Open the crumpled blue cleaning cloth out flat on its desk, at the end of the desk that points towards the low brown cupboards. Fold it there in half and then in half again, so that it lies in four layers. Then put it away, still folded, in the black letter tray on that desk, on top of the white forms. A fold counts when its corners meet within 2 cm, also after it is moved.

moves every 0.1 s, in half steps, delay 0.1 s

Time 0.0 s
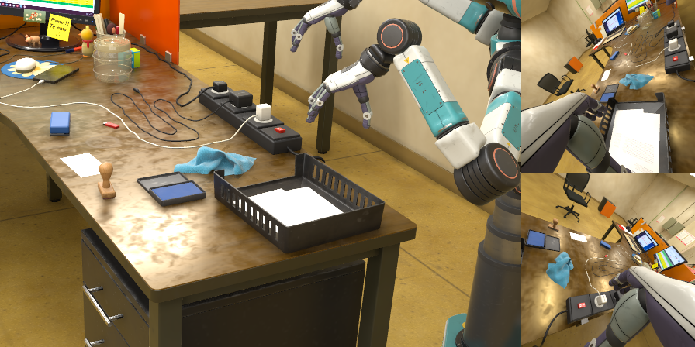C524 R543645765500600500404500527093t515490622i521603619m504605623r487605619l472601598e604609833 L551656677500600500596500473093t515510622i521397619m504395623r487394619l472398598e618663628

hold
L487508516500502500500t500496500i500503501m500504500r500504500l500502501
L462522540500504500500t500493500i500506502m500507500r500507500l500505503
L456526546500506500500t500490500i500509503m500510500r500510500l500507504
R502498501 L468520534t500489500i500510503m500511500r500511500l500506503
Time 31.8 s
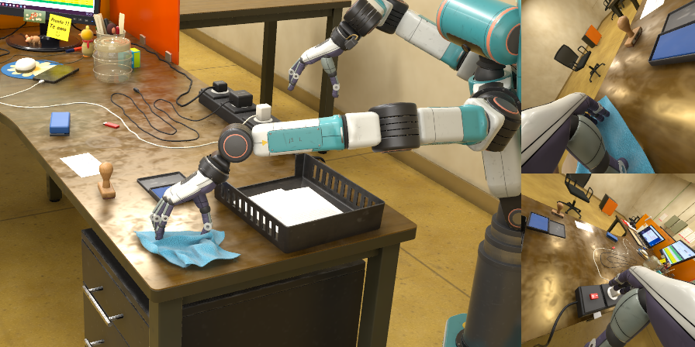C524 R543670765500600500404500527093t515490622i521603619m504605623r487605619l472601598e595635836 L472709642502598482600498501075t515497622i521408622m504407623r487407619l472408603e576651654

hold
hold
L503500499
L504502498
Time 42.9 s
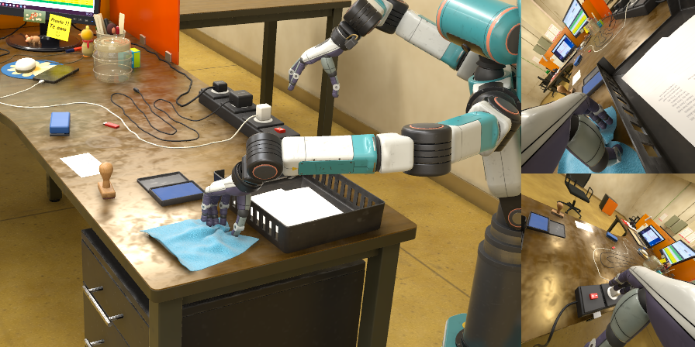C524 R544670765500600500404500527093t515490622i521603619m504605623r487605619l472601598e595635836 L495709651492599493559499419038t515479622i521426623m504426623r488425620l473424607e590656639

L500508500t500503499i501496500m500497500r500498500l500497500
L498508499t500508499i501492500m500494500r500494500l500494499
Lt500512499i501486500m500491500r500491500l500491498
L499508497t500513500i501481499m500489500r500489500l500491498
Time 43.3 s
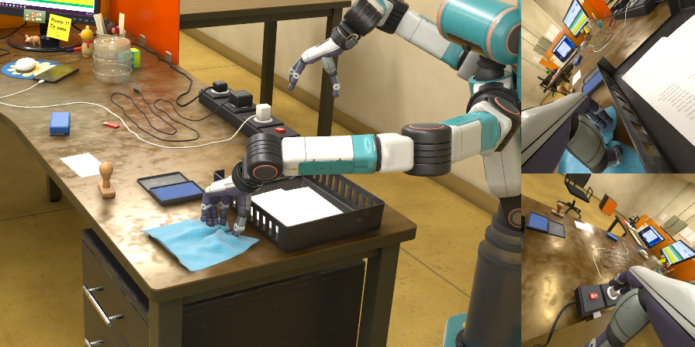C524 R544670766500600500404500527093t515490622i521603619m504605623r487605619l472601598e596636836 L495709651492599494559499419045t515483621i521424623m504422623r488422620l473420607e590656640

Lt500512500i501479497m500488500r500489500l500492497
Lt500512500i501479495m500488500r500489500l500492497
R499500497 L500506496t500515500i500481494m500487500r500490500l500492497
L500506496t500517500i500488496m500484500r500490500l500492497
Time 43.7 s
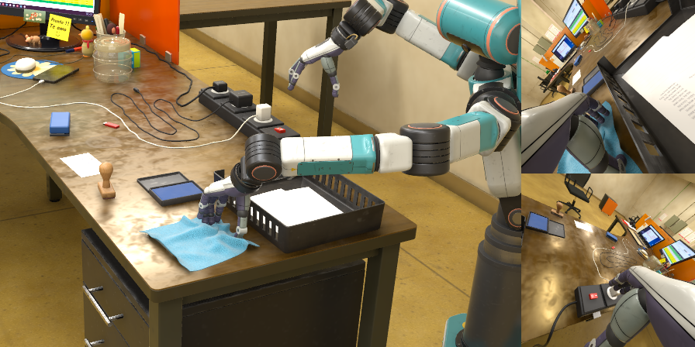C524 R543670766500600500404500527093t515490622i521603619m504605623r487605619l472601598e595636836 L494709651492599493559499419073t515495621i522403621m504411623r487410620l472410604e589656640

Lt500518499i499497500m500481499r500489500l500492496
L500506500t500515498i499503502m500483498r500494500l499493496
Lm501486498r500497500
L500506500t501505498i500503501r500498500
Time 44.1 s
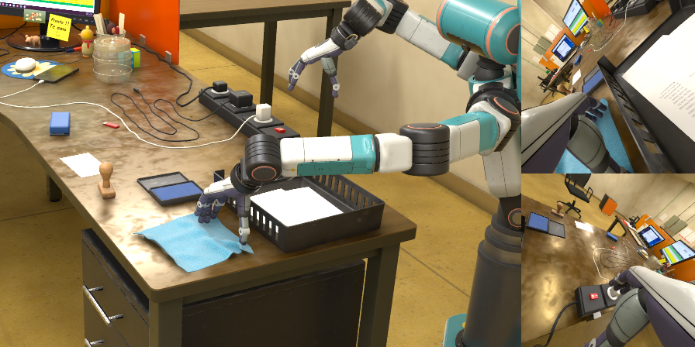C524 R543670765500600500404500527093t515490622i521603619m504605623r487605619l472601598e595636836 L494710650492599493559499419093t514514621i521393618m504393623r487397620l472401600e589657640

Lt501501499m501496499
L500506500t501498501m501500500
L500506500t500495502m500502500
L500506500t500493502m500504501
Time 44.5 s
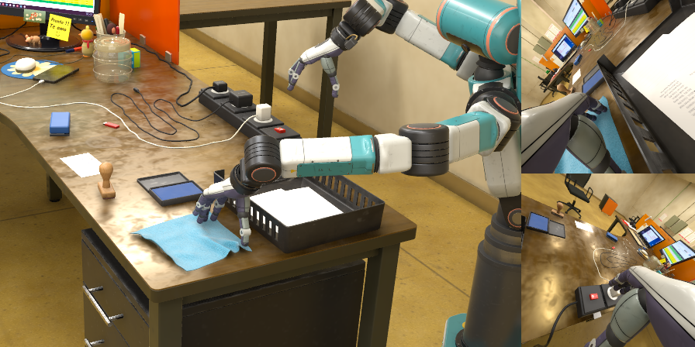C524 R543670765500600500404500527093t515490622i521603619m504605623r487605619l472601598e595636836 L494710650492599493559499419093t515519619i521396619m505387621r487395620l472398598e589657640

L500508500t500491502m500505501
R500500500 L500508500t501491502m500505501
L499508497t501491502m500506502
R498498499 L500510496t501492502i500501500m500507502
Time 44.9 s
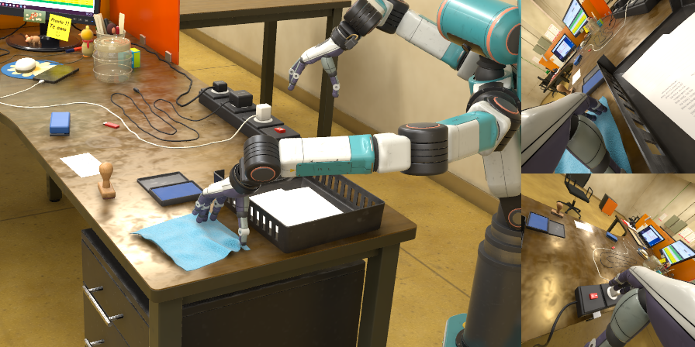C524 R544670765500600500404500527093t515490622i521603619m504605623r487605619l472601598e596636836 L494710651492599493559499419093t515513621i521396619m504389621r487395620l472398598e588657641

Lt501492502m500508502
L501510498499500497500m500508502
Li500499500m500509502
R502500501 L498512499t501494501i500499500
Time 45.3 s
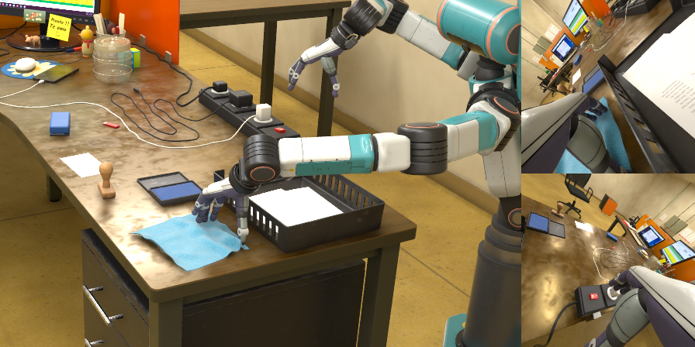C524 R543670765500600500404500527093t515490622i521603619m504605623r487605619l472601598e595635836 L493710650493599493559499419093t515510622i521397619m504392622r487395620l472398598e588656641

Lm500508502
L502512497m500508502
R498500499 L502512497t501496501
Lm500508502
hold
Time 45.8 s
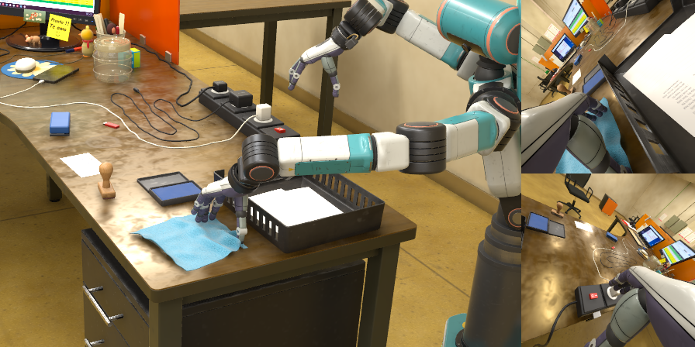C524 R544670765500600500404500527093t515490622i521603619m504605623r487605619l472601598e595635836 L493710650492599493559499419093t515508622i521396619m504394623r487395620l472398598e588656641

L506512494497498498500t501497501
L513510492498492496500
L519510489498486496500t501498501m500508501
L523508486498484496500t501500500
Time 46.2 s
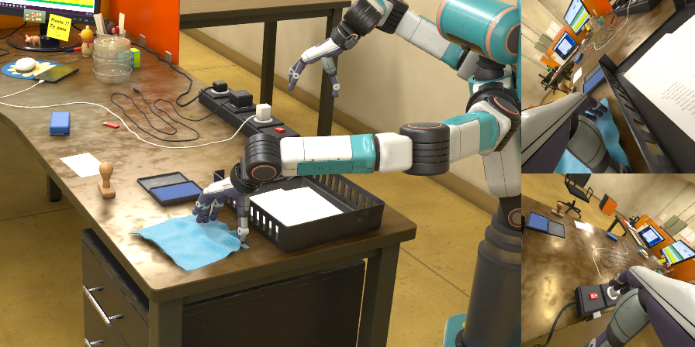C524 R543670765500600500404500527093t515490622i521603619m504605623r487605619l472601598e595635836 L494709650493599493562499421093t514506623i521396619m504395623r487395620l472398598e589656640

L523508486498484496500t501501500
R501498498 L523508486498484496500t502502500
L519508489498488496500t501503500m501505501
R499500502 L510508495t501503500
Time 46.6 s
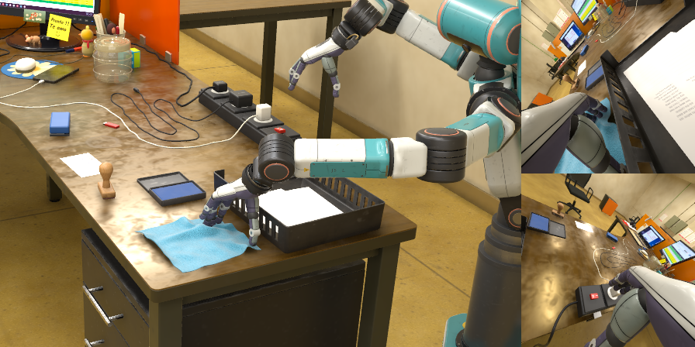C524 R544670765500600500404500527093t515490622i521603619m504605623r487605619l472601598e595635836 L499709647494599491571498430093t516508623i521396619m504397623r487395620l472398598e597657634

L504508498499498497500m501504501
R500500500 Lt500502499
Lm501503501
L498488499498500499500t500500499i500501500m500501500
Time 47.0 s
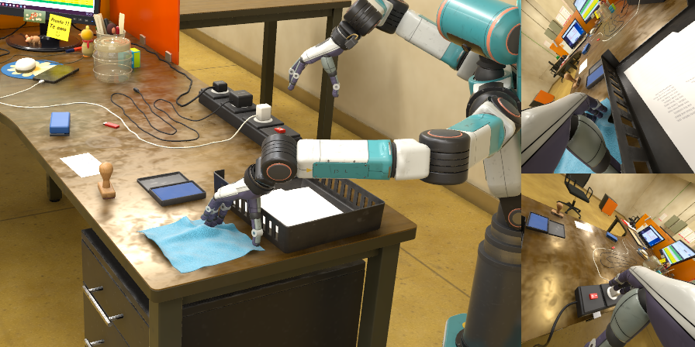C524 R543670765500600500404500527093t515490622i521603619m504605623r487605619l472601598e595635836 L499709647494599492572498430093t516510622i521396619m504397623r487395620l472398598e598658634

L497458498497500498500
L490430501t499499500m500498499
L471424508496502502500
L451432513495504504500m500498500
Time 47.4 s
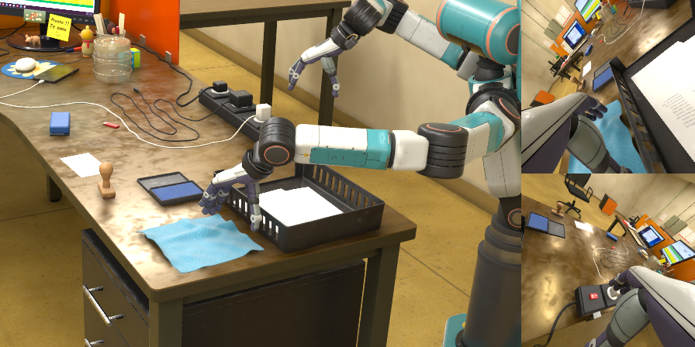C524 R544670765500600500404500527093t515490622i521603619m504605623r487605619l472601598e595635836 L496697647494599490571497430093t515509622i521397619m504397623r487395620l472398598e594653637

L440440519496504507500
L438442519495504508500m500499500
L437442516495504508500
L447452516494504506500
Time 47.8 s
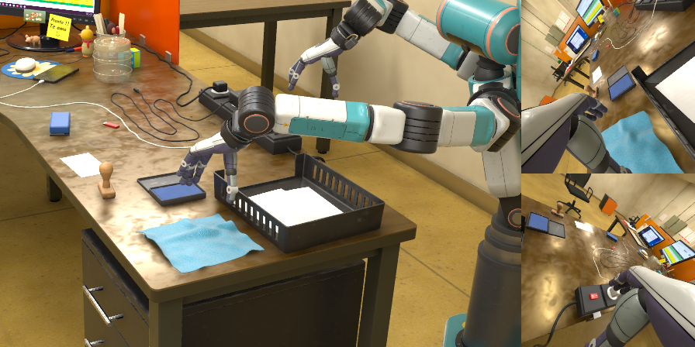C524 R543670765500600500404500527093t515490622i521603619m504605623r487605619l472601598e595635836 L484686651489599487569498428093t515509622i521397619m504396623r487395620l472398598e585647646

L472474510
L493492500499500502500
hold
L501500498
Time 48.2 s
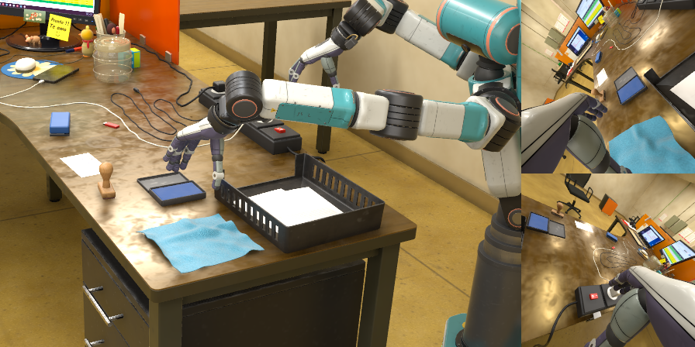C524 R543670765500600500404500527093t515490622i521603619m504605623r487605619l472601598e595635836 L478681652487598485568498427093t515509622i521397619m504396623r487395620l472398598e576645656

hold
hold
L503500499
L502498497
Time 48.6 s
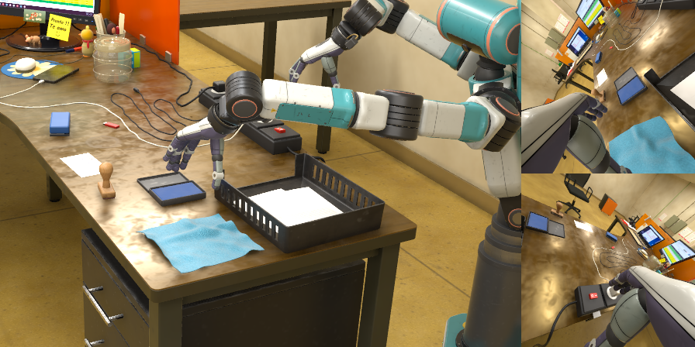C524 R544670766500600500404500527093t515490622i521603619m504605623r487605619l472601598e596635836 L478681653487598485568498427093t515509622i521397619m504396623r487395620l472398598e576645656

L502498497
hold
hold
L529524500504508498500t500498500m500501500r500501500l500501500
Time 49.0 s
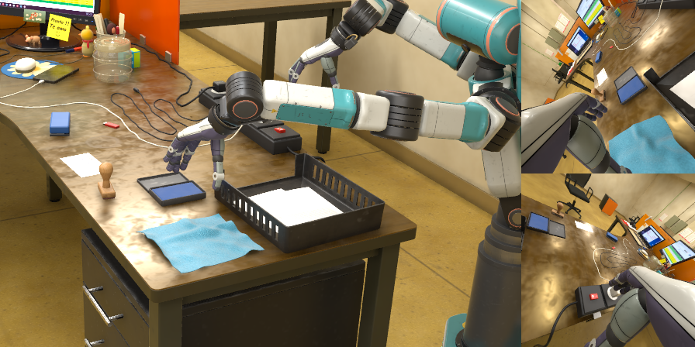C524 R543670765500600500404500527093t515490622i521603619m504605623r487605619l472601598e595635836 L479681652487598485568498427093t515509622i521397619m504396623r487395620l472398598e577645655

L555552500506518494500t500495500i500503501m500505500r500504500l500503502
L564564496507520493500t500491500i500506502m500508500r500507500l500505503
R503498499 L562562497507518493500t500494500i500509503m500510500r500510499l501507504
L547556497506514494500t500495500i500508502m500505500r500508499l501506503
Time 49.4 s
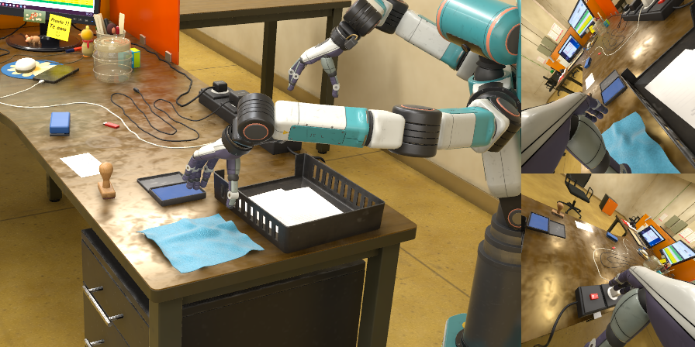C524 R543670765500600500404500527093t515490622i521603619m504605623r487605619l472601598e595635836 L490692652490599490560498420086t515503622i521401620m504402623r487400620l471402600e584649646

R499500502 L529550500503510495500t500499500m500501500r500503500l500502501
L513542501t500494500i500505501m500500501r500502500l500502501
R502500501 L506538502t500497500i500501500m500502500
L503536499
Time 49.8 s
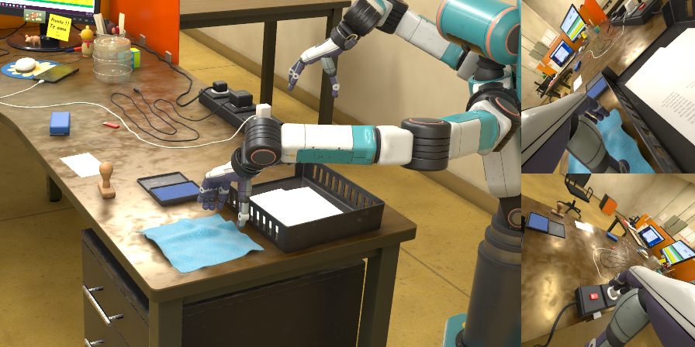C524 R543670765500600500404500527093t515490622i521603619m504605623r487605619l472601598e595635836 L495704652492599493555498416075t515497622i521409622m504405623r487407620l472407603e589655640

L500534500
R501498498 L501520498i500499500
L501506498
hold
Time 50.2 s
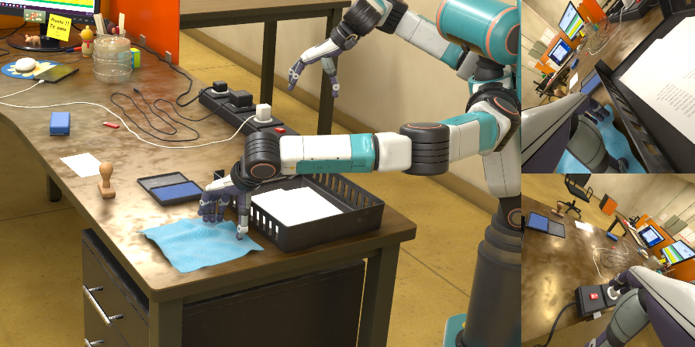C524 R543670765500600500404500527093t515490622i521603619m504605623r487605619l472601598e595636836 L495709651492599493555498416075t515497622i521408622m504407623r488407619l472408603e589656640

hold
R500500500
L502498501
L502500501
hold
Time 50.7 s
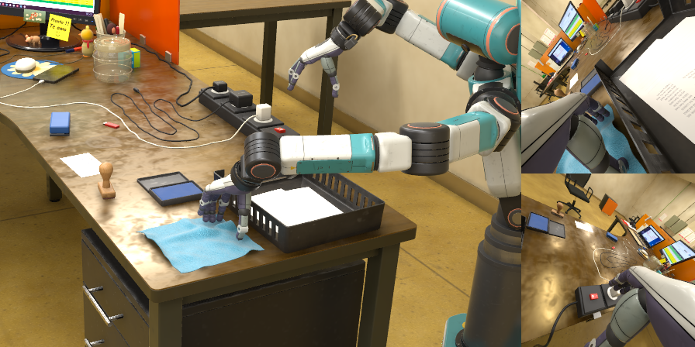C524 R543670765500600500404500527093t515490622i521603619m504605623r487605619l472601598e595635836 L495709652492599493555499416075t515497622i521408622m504407623r488407619l472408603e589656640

L503502499
R502498501 L500504500
R500500500 L499504497
hold
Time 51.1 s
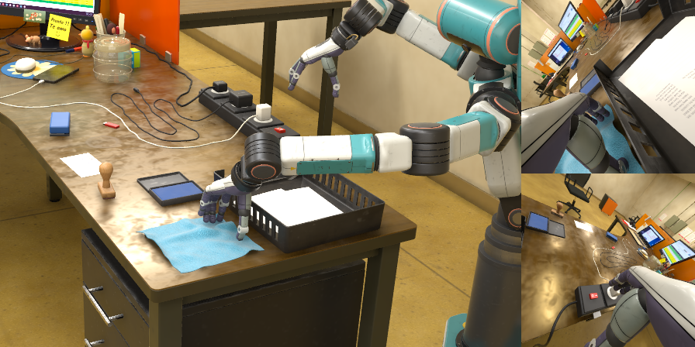C524 R544670765500600500404500527093t515490622i521603619m504605623r487605619l472601598e596635836 L495709652492599493555499416075t515497622i521408622m504407623r488407619l472408603e589656640

L501502498
hold
R500498500
L500502500501500498500t500502500i500499499m500499500r500498500l500498499
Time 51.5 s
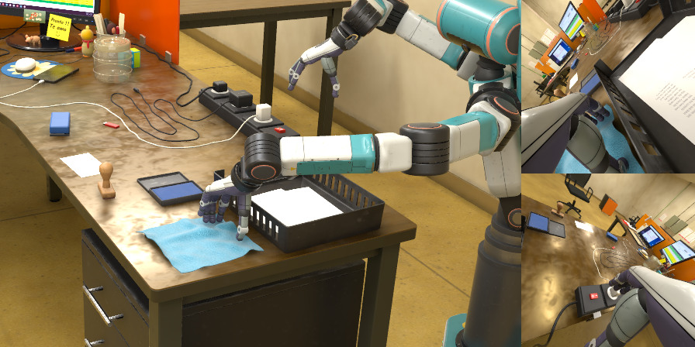C524 R543670765500600500404500527093t515490622i521603619m504605623r487605619l472601598e595636836 L495709652492599493555499416075t515497622i521408622m504407623r488407619l472408603e589656640

L501504503t500507500i500495498m500495500r500494500l500496498
L500506504t499511500i500490497m500490500r500492500l500493497
L500508504t500514500i500490498m500486500l500493497
Lt500512499i500494499m500487500r500496500
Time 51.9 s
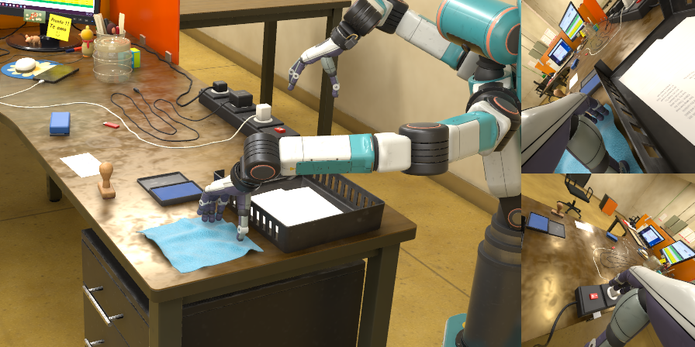C524 R543670765500600500404500527093t515490622i521603619m504605623r487605619l472601598e595635836 L495709652492599494555499416089t514505622i521401620m504402623r487401619l472403601e589656640

L500506504t501509499i500499500m500490499r500497500
L500508504m500492499r500497500
L498508506t501495501m500499500r500501500l500502501
L500506504498500496500t501487502i500503501m500504500r500504500l500503502
